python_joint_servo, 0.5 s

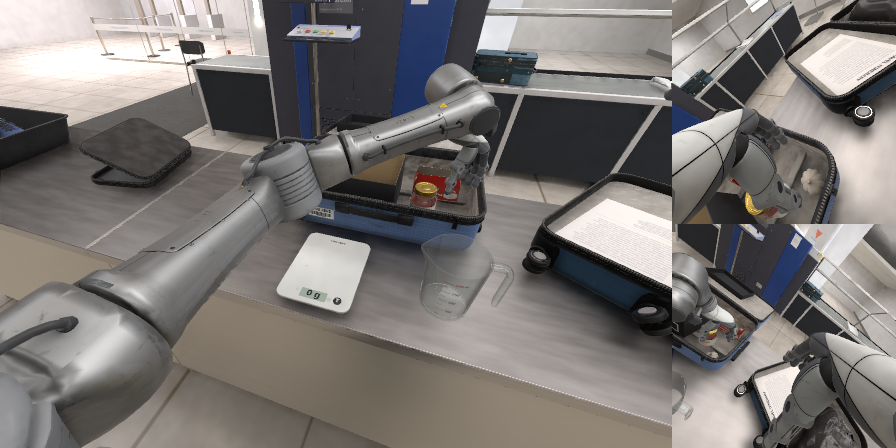R joints 82 66 -30 111 79 -109 56, 614 -280 429, 0 0 -100, 100 0 0, 104, tips 9 -10 133, 25 112 135, 7 113 135, -11 113 131. L joints 83 19 -53 65 66 -75 25, 785 -66 178, -10 1 -99, -82 57 9, 73, tips 11 -7 134, 25 -95 135, 7 -96 136, -11 -95 131. Torso joints 624. Camera 138 26 534, 74 25 -63, 32 -95 0
right.servo_j([1.429, 1.152, -0.526, 1.943, 1.377, -1.899, 0.980])
right.gripper.move(0.104)
right.move_thumb(0.009, -0.010, 0.133)
right.move_index(0.025, 0.112, 0.135)
right.move_middle(0.007, 0.113, 0.135)
right.move_ring(-0.011, 0.113, 0.131)
left.servo_j([1.457, 0.337, -0.928, 1.141, 1.148, -1.301, 0.434])
left.gripper.move(0.073)
left.move_thumb(0.011, -0.007, 0.134)
left.move_index(0.025, -0.095, 0.135)
left.move_middle(0.007, -0.096, 0.136)
left.move_ring(-0.011, -0.095, 0.131)
torso.move(0.624)

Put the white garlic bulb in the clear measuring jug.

left.servo_j([1.430, 0.343, -0.920, 1.148, 1.159, -1.260, 0.358])
left.gripper.move(0.068)
left.move_thumb(0.011, -0.012, 0.134)
left.move_index(0.025, -0.092, 0.135)
left.move_middle(0.007, -0.094, 0.135)
left.move_ring(-0.011, -0.093, 0.131)
